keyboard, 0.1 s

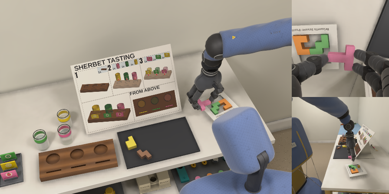R 177 1302 1258, -6 99 11, -92 -1 -40, 49, tips 0 -36 177, 15 36 178, -15 36 178. Base. Camera 1389, -4 71 70, 100 5 0

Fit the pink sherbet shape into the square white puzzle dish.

> d7 f7 w11 k1 q1 x15
